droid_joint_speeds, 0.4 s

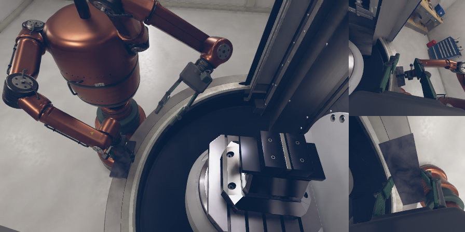R joints 102 6 -106 71 -74 57 -99, 451 190 767, 1 4 -100, -2 -100 -4, 84. L joints 148 29 115 125 76 102 62, 481 429 1213, 61 -55 -57, -37 -84 41, 50. Torso joints 355. Camera 928 497 1801, -60 -6 -80, -11 99 1

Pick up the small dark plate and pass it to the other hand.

[0.17, 0.48, 0.22, 0.51, -0.03, -0.37, 0.40, 0.46, 0.01, 0.00, -0.01, 0.00, -0.01, 0.00, 0.00, 0.64, -0.002]
